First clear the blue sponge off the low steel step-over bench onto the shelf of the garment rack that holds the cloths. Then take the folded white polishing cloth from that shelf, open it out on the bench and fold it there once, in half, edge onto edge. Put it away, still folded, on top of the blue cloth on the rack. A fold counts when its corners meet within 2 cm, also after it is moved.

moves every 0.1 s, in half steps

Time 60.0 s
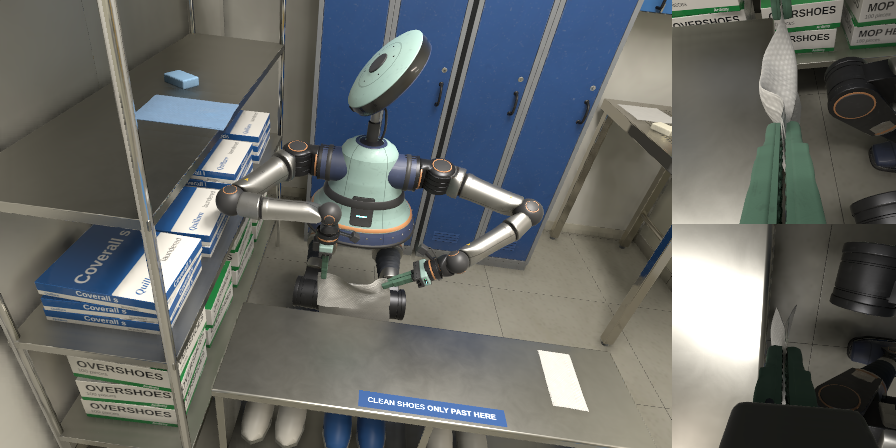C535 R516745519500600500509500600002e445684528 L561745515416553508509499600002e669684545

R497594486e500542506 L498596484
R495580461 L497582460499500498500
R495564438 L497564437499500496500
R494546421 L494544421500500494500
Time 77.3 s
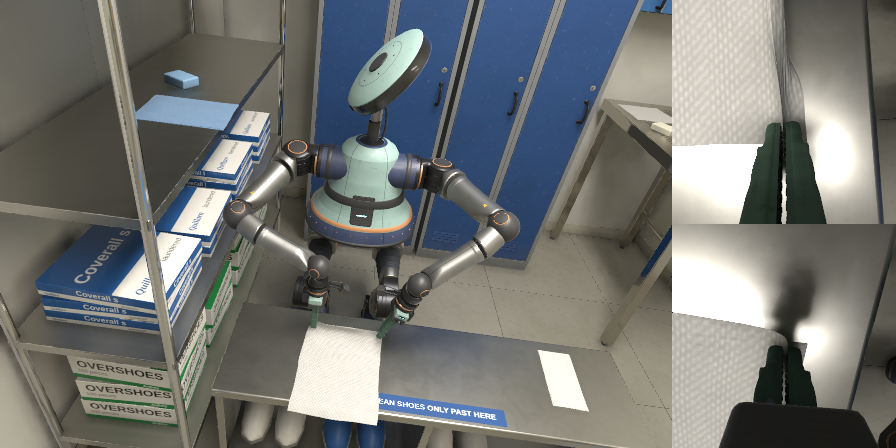C535 R511772496500600500509500600002e449695527 L561772491466594503509500600003e637675511

R503518518 L503518518
R502514510 L502512510e505512502
R500512506 L502508506e506516504
Le506512504
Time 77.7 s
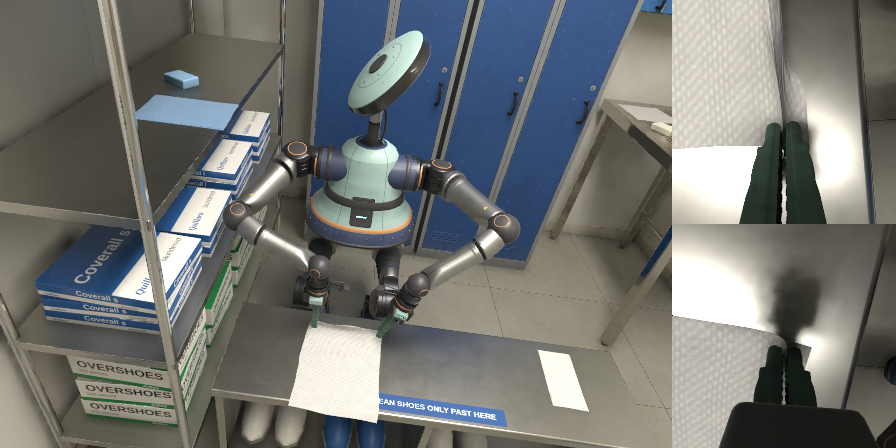C535 R511774498500600500509500600002e449697528 L561774493466594503509500600003e638678512

R498504501
L502504499
hold
R499504503500500500510 L500504500499500498510
R498504507 L502504506
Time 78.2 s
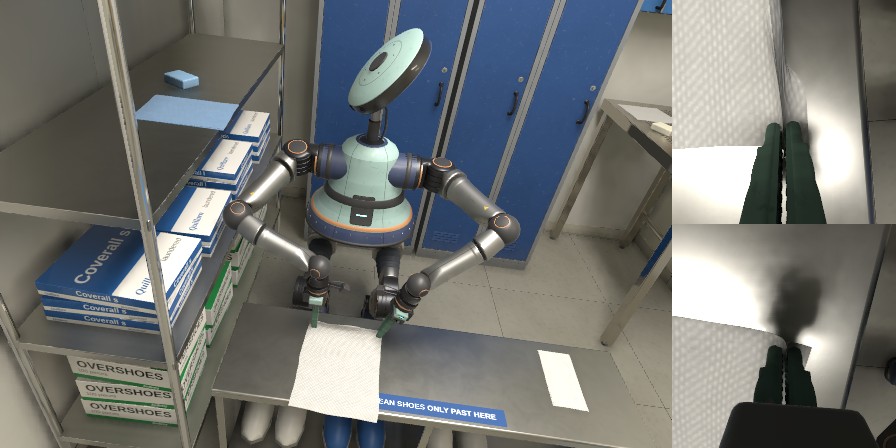C535 R512774498500600499509501600004e449696528 L561774493466594503509500600005e638678512

R501502513502500499521 L503504512502500499520
R501502514 L503504514502500499500
R501502513500500500517 L501504514500500500517
R501502514 L502504516
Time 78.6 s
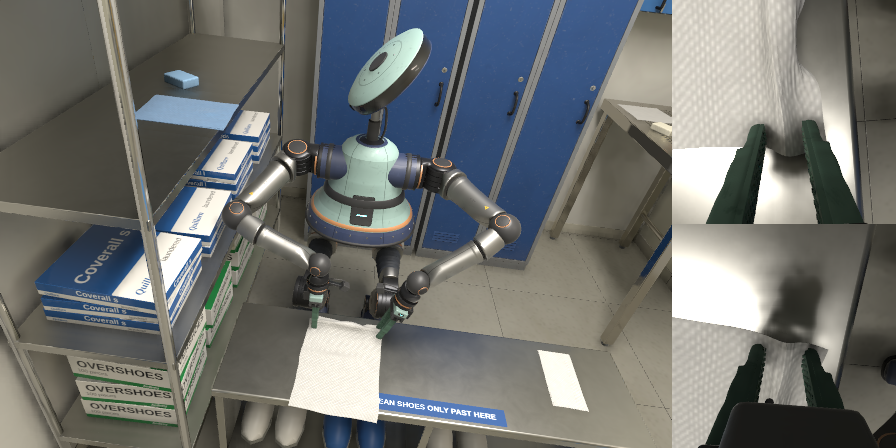C535 R512774501500600500509500600033e448696529 L562774496466594503509500600033e639678513

R500502515500500500517 L502504516500500500517
R500502515 L502504516
R501502513 L501504514
L501504508
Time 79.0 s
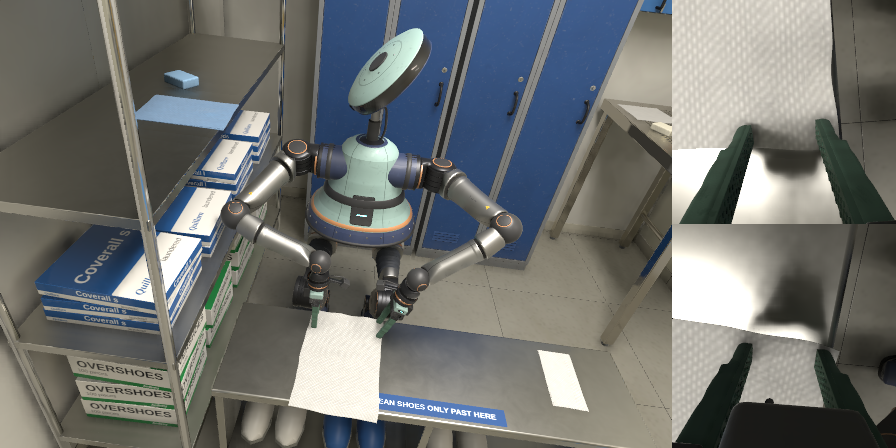C535 R512774503500600499509501600050e447696530 L562774499465594503509500600050e640678513

R501498502 L501500504
R500480500 L502480499
R499454492 L499456492
R496434467 L496434469500500504503
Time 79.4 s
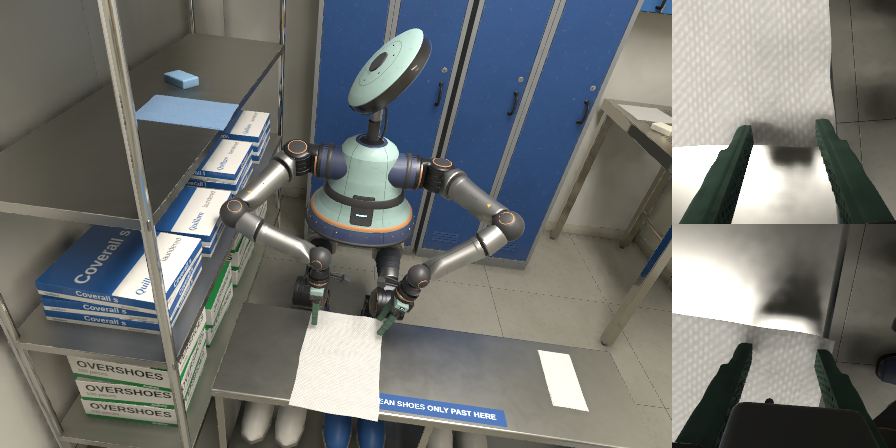C535 R512769503500600499509501600050e446694529 L562769499466594503509500600050e642675514

R495428444501500502504 L494426446503500512504
R494434425 L493434428502500516500
R492446415 L492446415502500521503
R490452409 L493450410502500521500
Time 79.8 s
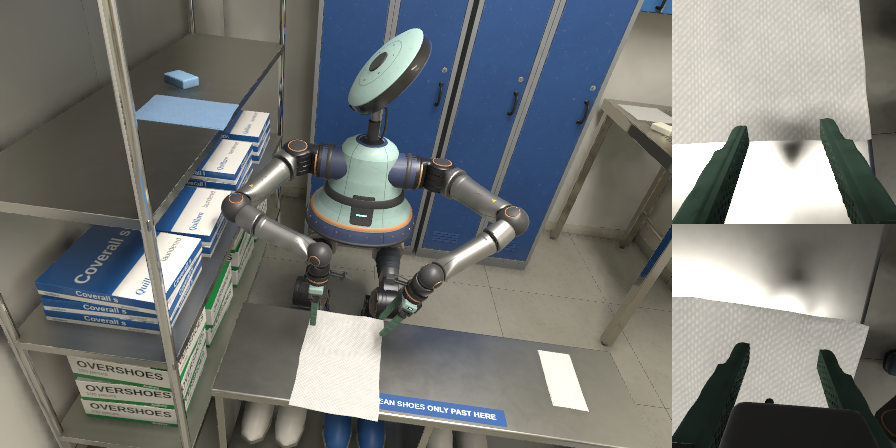C535 R510755488500600500509500600054e450687525 L561755484455589504508500600057e644674516

R492454409500500500504 L493452412502500521500
R492462426 L493460428502502516500
R496472446 L494472446501500513500
R497484471 L495484472498500507500
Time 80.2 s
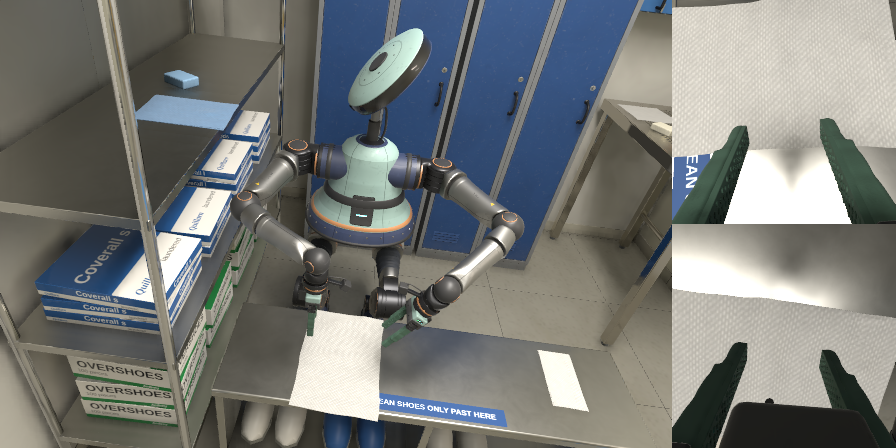C535 R509746472500600501509499600058e457683521 L559746467444583505509500600057e641677514

hold
R499500498
hold
R500504500 L500504500
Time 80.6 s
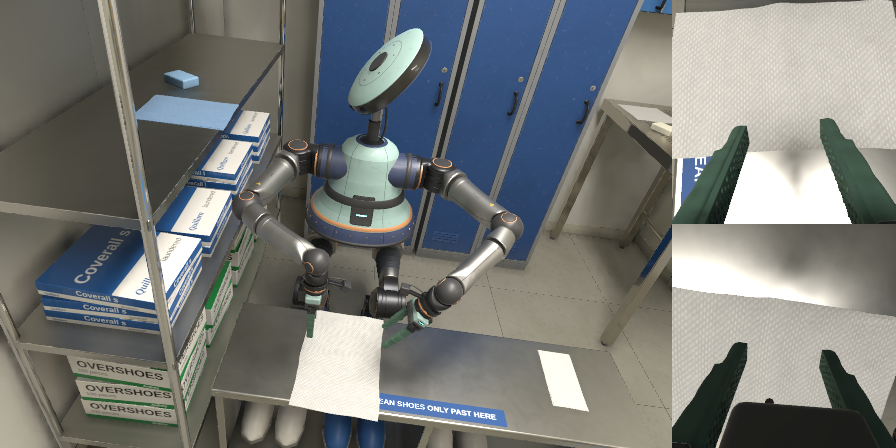C535 R509745471500600500509500600058e458682520 L559745466443582505509500600057e641678514

R498522501 L498522501499500503500
R496546501502500499497 L494546500500500506497
R494572502 L492570501499500509500
R494586500502500499500 L489586500497500510500e490550502
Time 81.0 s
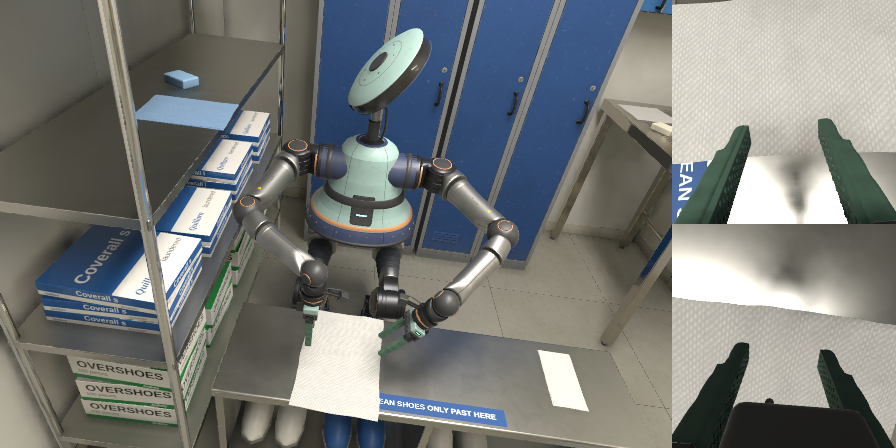C535 R508757471500600502509498600055e458687521 L558757467439579505509501600054e640684514

R494588500502500499500 L490590502497500508500
R496580501502500499500 L494582500498500505500
R498560501 L497558499
R498540501 L500540500
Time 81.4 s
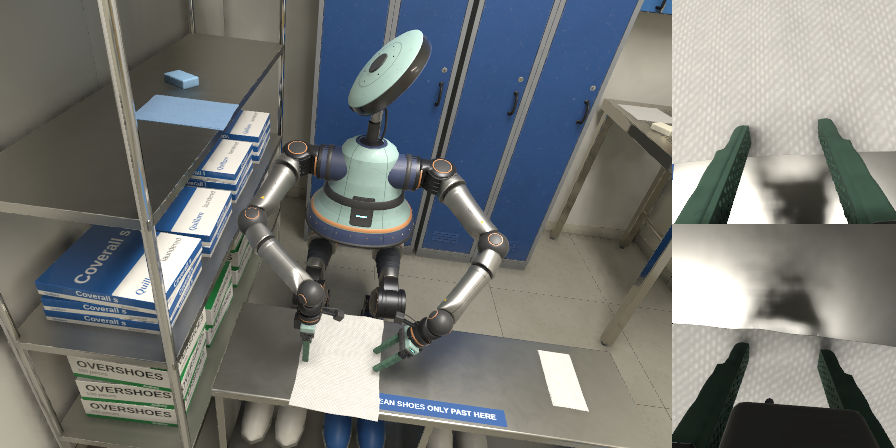C535 R507773471501600503509497600055e461695522 L556773467436577504509503600054e636695514

R500518500 L500518500
L501510502500500500500
hold
hold
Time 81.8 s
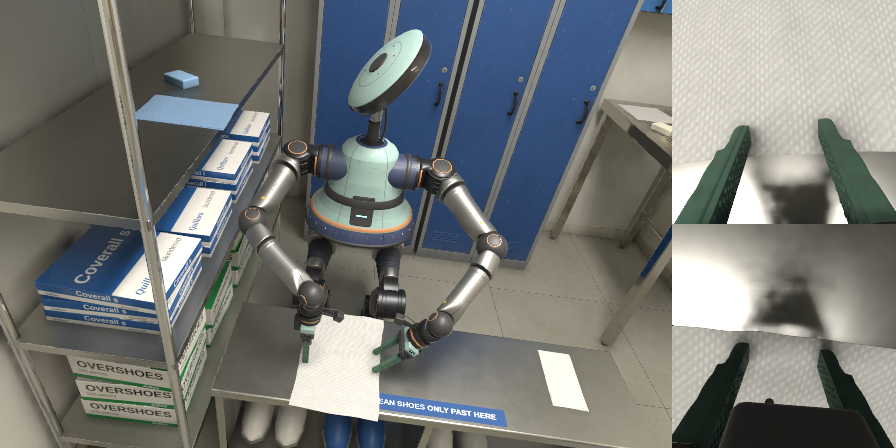C535 R507773471500600502509498600055e461696522 L556773466435576504509503600054e636696514

R499508503498500501500 L503508501504500499500
R499510503494500500500 L503508501507500497500
R499508503494500500500 L501508502507500497500
R499510503496500501497 L501508502506500498500
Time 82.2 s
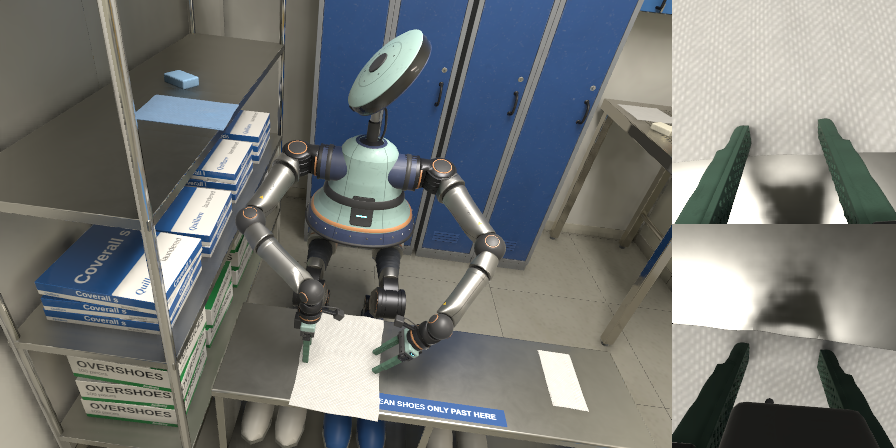C535 R507773471500600497509503600055e459696522 L556773466436576507509498600054e634697513

hold
hold
hold
hold
R500512500502500499500 L503510503499500498500
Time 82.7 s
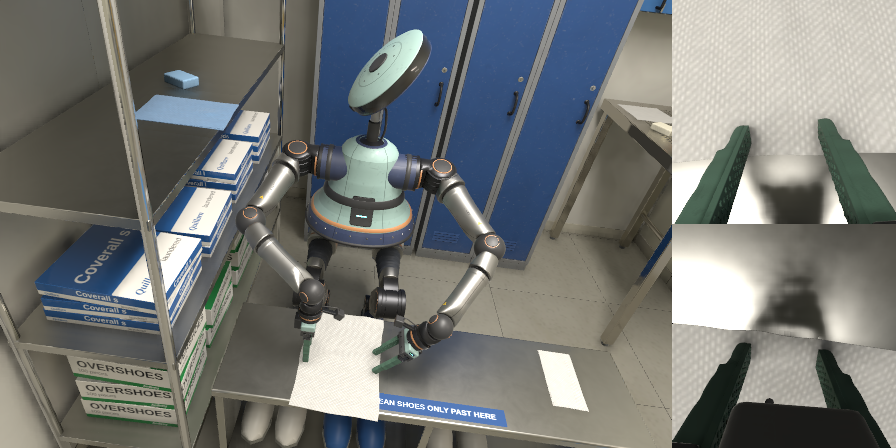C535 R507773471500600498509502600052e459696522 L556773466436576507509499600054e634697513

R500512500504500499493 L501510504497500499492
R499510503504500499500 L501510504497500499500
R499510503503500501490 L503510503499500498490
R499510503501500502490 L503510501501500497490
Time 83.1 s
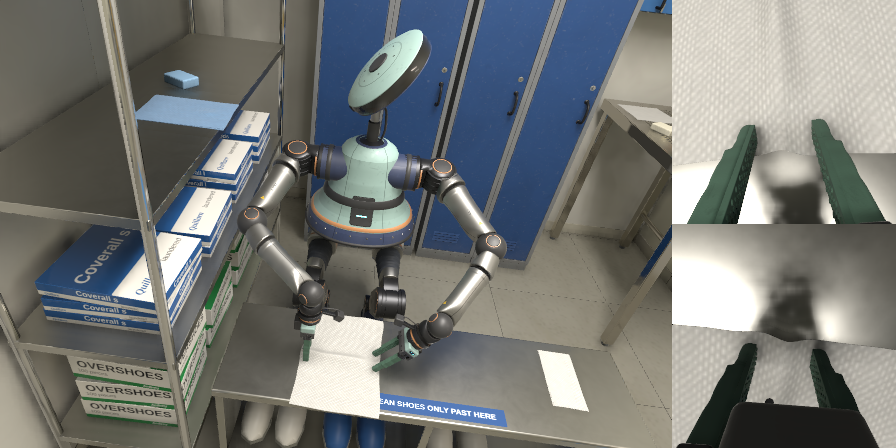C535 R507774471500600500509500600039e460696522 L556773466435576505508501600040e635697514

R499512503500500500490 L503510501503500497490
R497510503500500500490 L503510501501500497490
R497510503500500500495
hold
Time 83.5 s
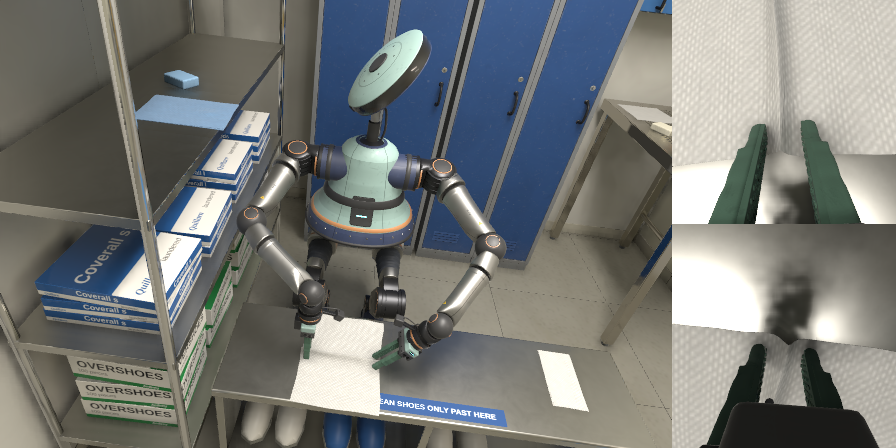C535 R507774471500600499509501600028e460696522 L556773466435576505508500600027e635697514

R497510503500500500490 L503510503501500497492
R497510503503500501490
R498512501503500501490 L503510503499500498491
R498510501502500499492
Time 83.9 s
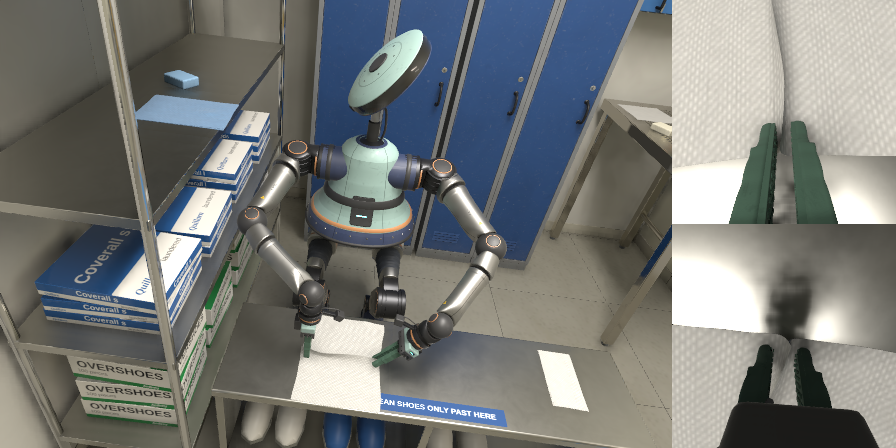C535 R507774471500600500509500600012e461696522 L556773466435576505508501600010e635697514

hold
hold
R498510505503500501495 L503510501501502497495
R498510505501500502495 L503508501501502497495
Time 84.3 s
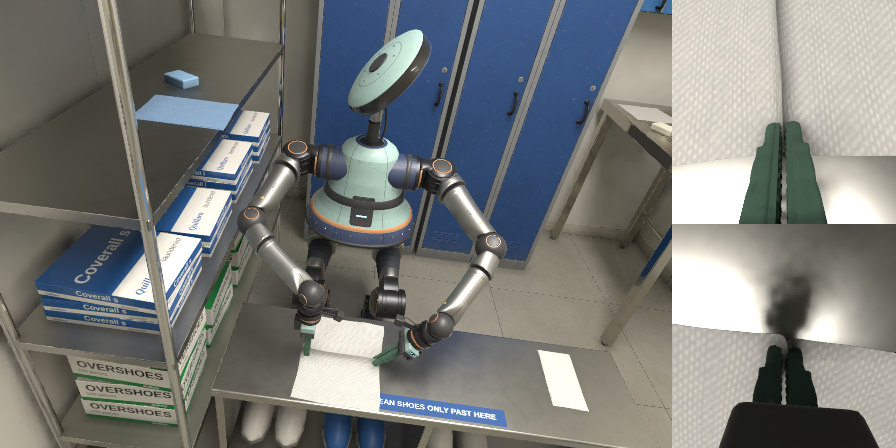C535 R507774471500600500509500600003e460696522 L556773466435576505509501600003e635697514

R499508503 L501508504
R499506503 L502506506
R499504503 L501504504
R499502503 L501502504
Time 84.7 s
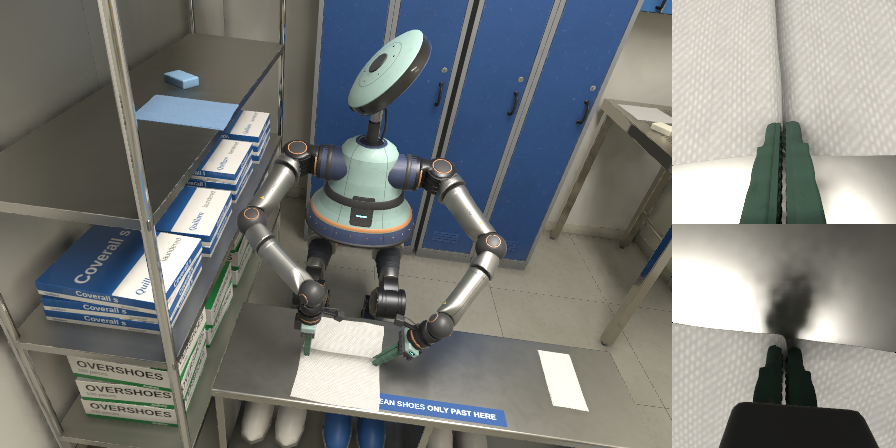C535 R507774471500600500508500600003e460696522 L556773466436576505509501600003e635696514

hold
L501500502
hold
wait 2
R498496501 L500494500
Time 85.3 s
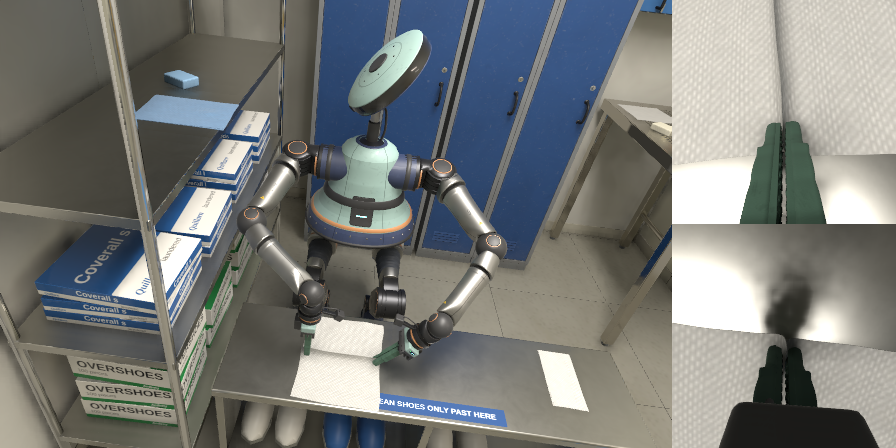C535 R507774471500600500508500600003e460696522 L556773467436577506509500600003e635696514

R498484501 L500484500
R499462498 L499464498
R500442496 L500446496
R502430495497500499500 L502432495498500501500
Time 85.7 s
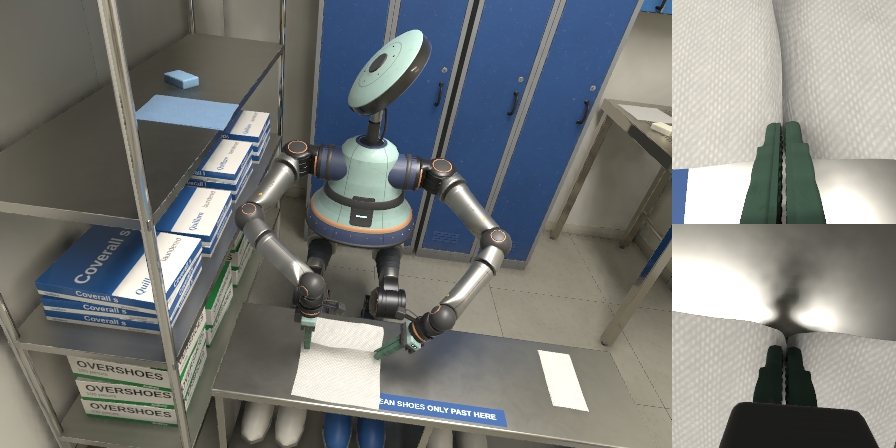C535 R507764470500600500509500600002e459692522 L556764466436577505509501600003e637692514

R506422493494500500500 L504424494494500500500e526452505
R510418494490500502500 L510420494489500500500e529450508
R514416492486500501500 L514416492487500501500e530454512
R513416490484500502500e489452500 L513414490484500502500e533456517
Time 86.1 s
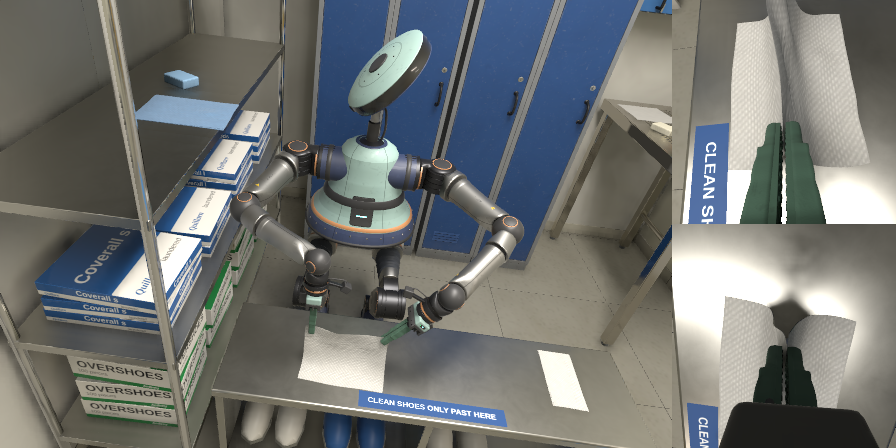C535 R510746469499600490508510599002e456684521 L559746464436577498509509599003e644682515

R515418488482500503500 L513416489482500503500
R510426483479500502500 L509428486480500504500
R505444481479500502500 L505444481479500502500
R502464484486500501500 L502462484484500502500
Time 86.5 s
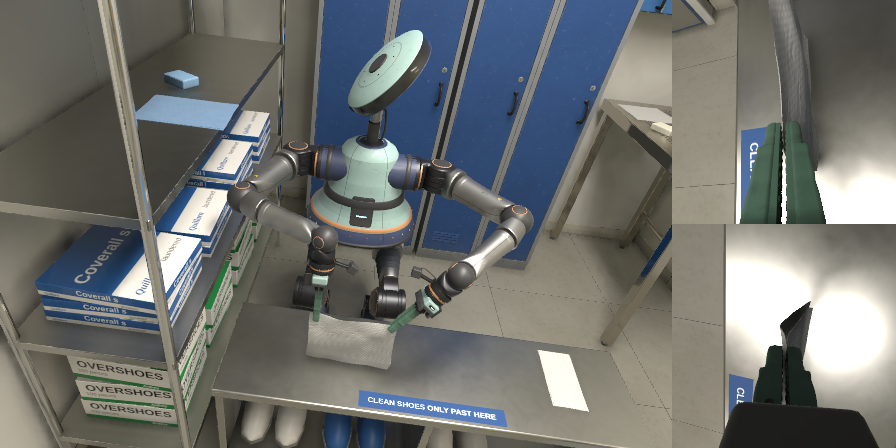C535 R512731465498597476508525597002e454675521 L560731461435574487508525597003e649675519

R501482491489500500500 L500480489490500502500
R500494494
R499498498
hold
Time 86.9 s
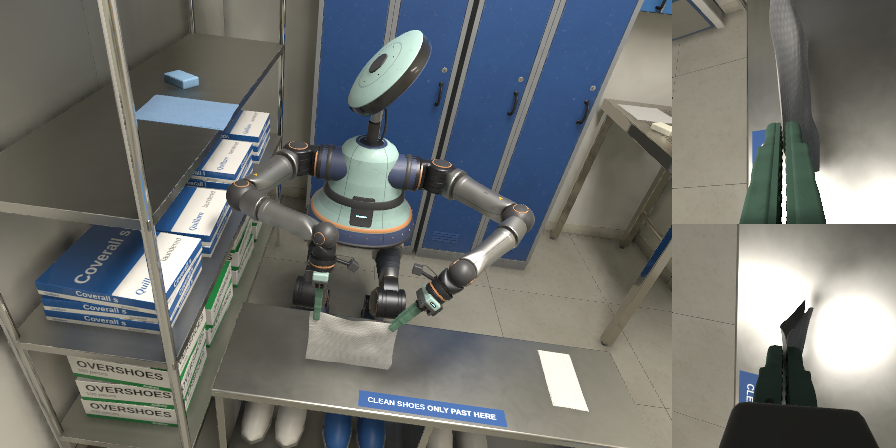C535 R512730465498596472508528596002e454674522 L560729460434574485508527596003e650674520

hold
hold
hold
hold
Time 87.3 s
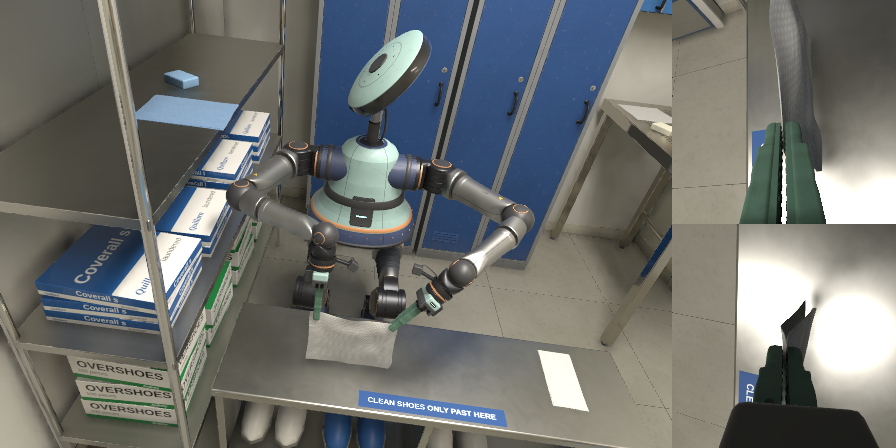C535 R512730465498596472508528596002e454674522 L560730460434574485508527596003e650674520

hold
hold
hold
hold
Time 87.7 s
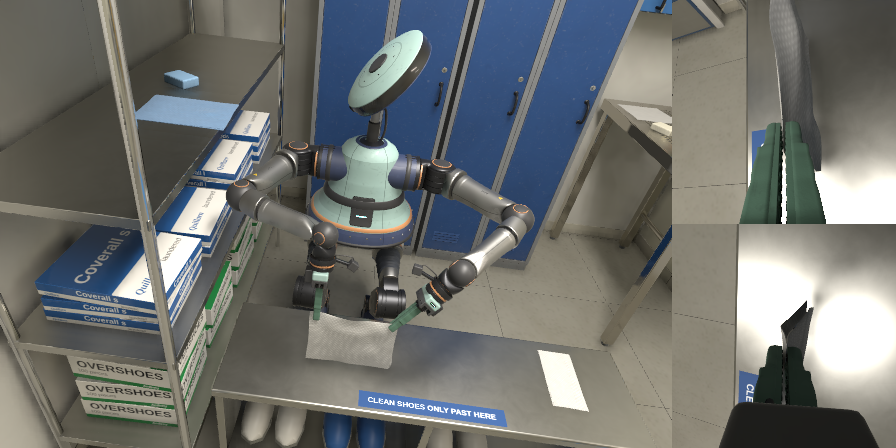C535 R512730465498596472508528596002e454674522 L560730460434574485508527596003e650674520

R501506502 L499506503
R501516508 L501514508497500499500
R501534519496500501500 L503532518496500500500
R502548527494500500500 L502548527496500501500
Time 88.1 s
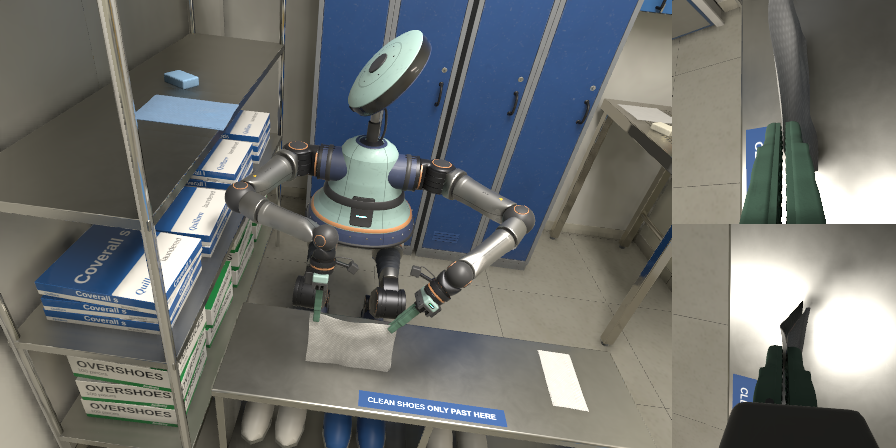C535 R512735467497596471508530595002e453676522 L561735463434573483508529595003e651675521

R504556537496500500500 L503558535496500501500
R506556547496500500500 L504558543494500500500
R506554554496500500500 L505554552494500500500e521506520
R506552558496500500500 L505554556496500500500
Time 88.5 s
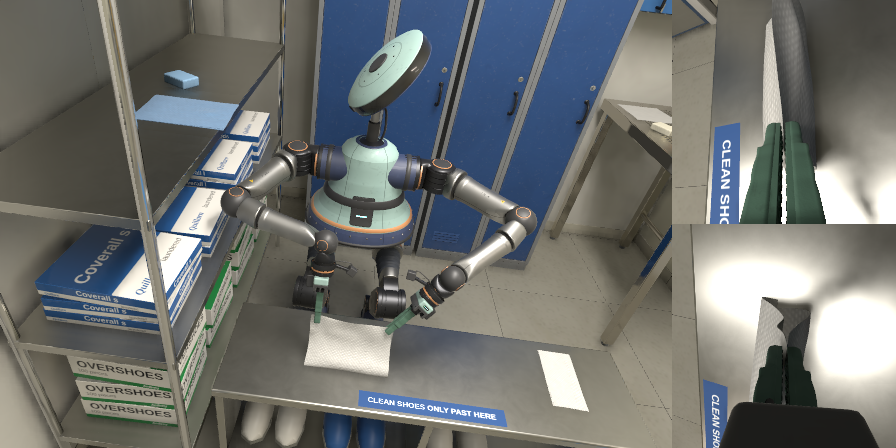C535 R513747478497594467508533594002e449682525 L562747473434572480508533594003e655679524

R506550558 L505550556496500500500
R506550560496500501500 L506552558496500500500
R506546558494500500500 L506546558494500500500
R505542556494500500500 L506542558492502501500
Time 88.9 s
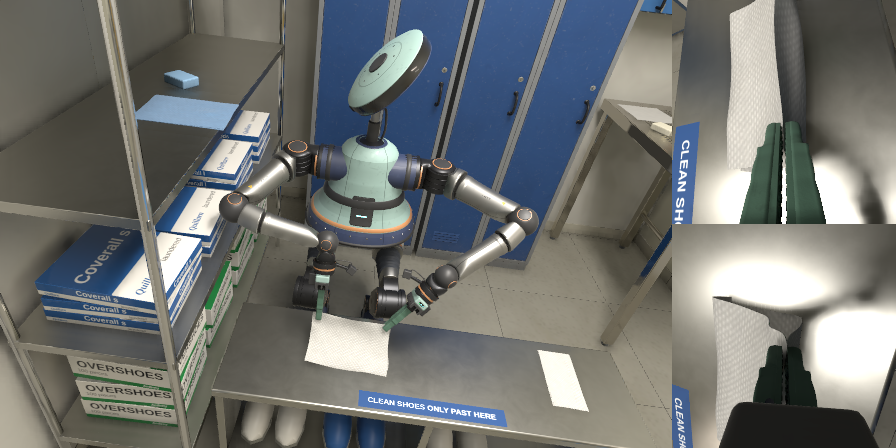C535 R514758490497593463508537592002e447688527 L563758486434571477508537593003e658681528

R506538558492500501500 L505540556492502501500
R505534556492500501500 L505538556492500501500
R505534556491500499500 L505534556489500500500
R506532554489500500500 L507532551487500501500
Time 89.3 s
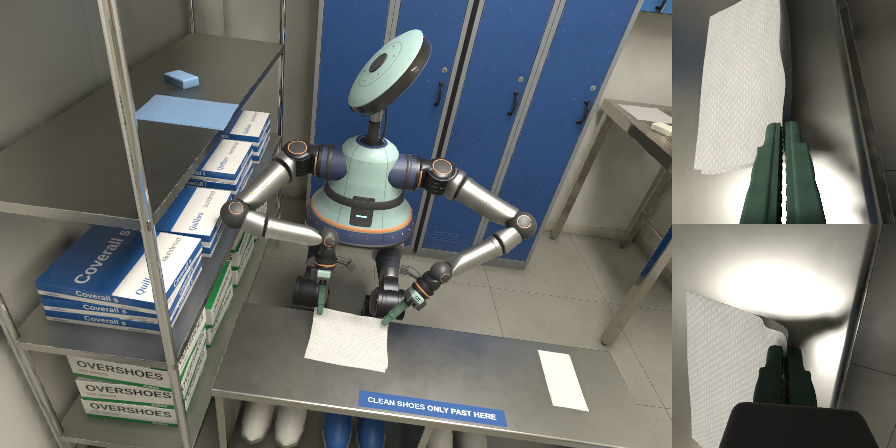C535 R515766503496590456508544590002e447696529 L564766499433569472508544590003e663690536

R504526548488500503500 L505526545487500501500
R504520543488500503500e515528500 L504520542487500501500
R503516535490502502500e514522499 L505516535487500501500
R504518531492500501500 L504516531489500500500e510530541
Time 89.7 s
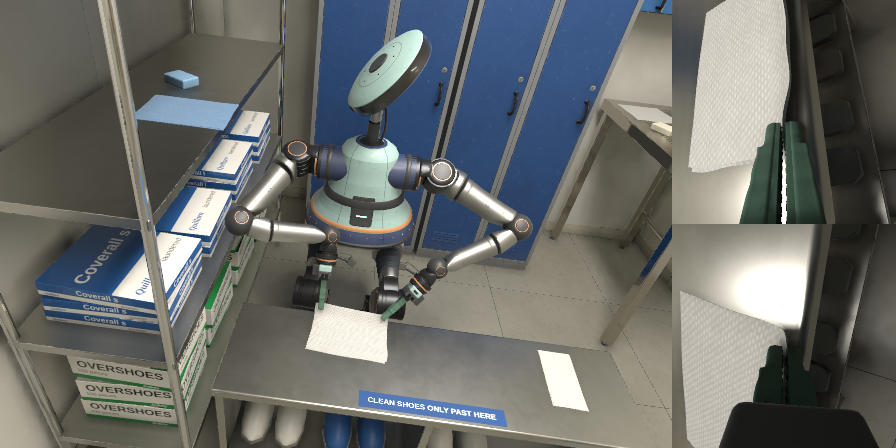C535 R516770512495586449507552585002e450702530 L565770507433566466507551585003e666698546

R503520523496500500500 L503514523e505528535
R501520513 L501516514e504522526
R500514506 L501512508e500514515
R501508504 L500506504e499508509
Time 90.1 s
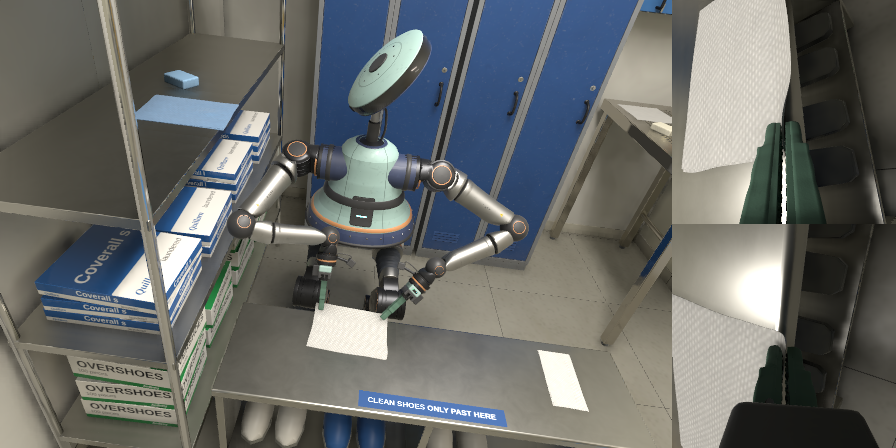C535 R516774514495585447508553585002e451706531 L565773510433565465507553585003e667703552

hold
hold
L500500500
hold
R499500498500500500513 L500500500500500500513
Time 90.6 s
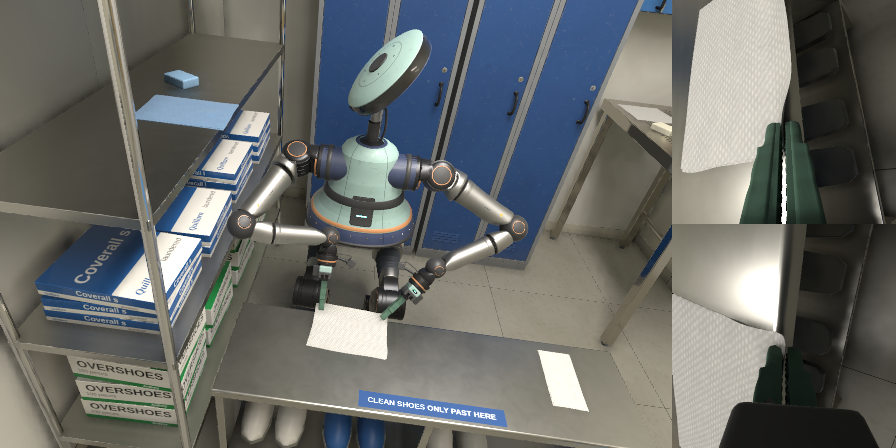C535 R516774514495585448507553585004e451706531 L565773510433565465507553585003e667704553

R497496493 L500496494
R497492486498500501524 L499492487500500500526
R499490486 L498490484
R500490485500500500526 L498490484500500500526e499502496
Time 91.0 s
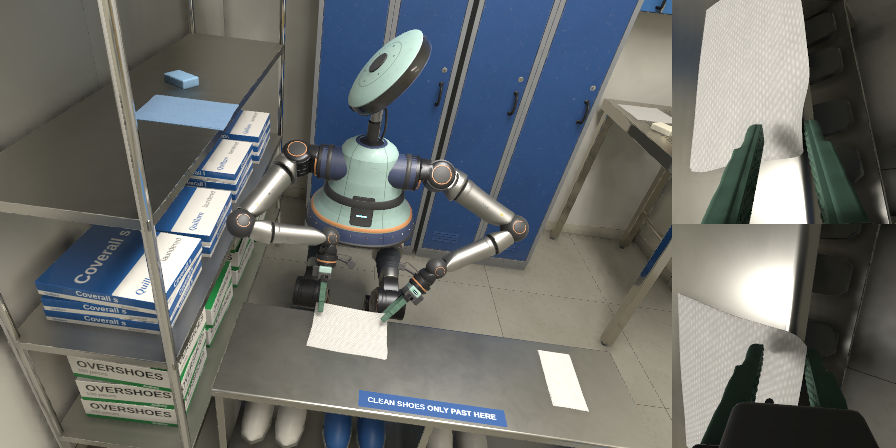C535 R516772512495585447507553584036e451704531 L565771508433565465507553585036e667703551

R500492483 L499492486e500504500
R498494484500500500525 L499496486500500500525e499502496
R497504486 L499504486e496504495
R497512488500500500519 L499512487500500500520e495510498
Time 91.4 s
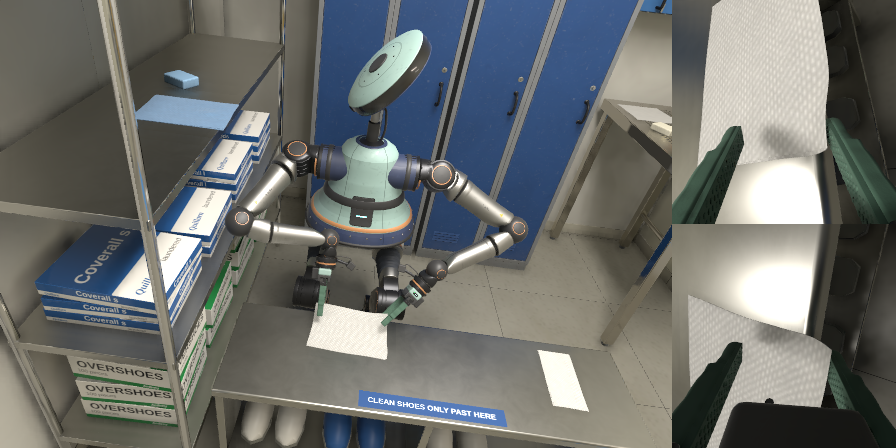C535 R515772508495585447507553584070e450703530 L564771505433565465507553585070e666704550

R499518492 L499518492e494514502
R500522496 L500520496e495514504
R500522500 L500520500e496514506
R501518504 L501518502e497514508
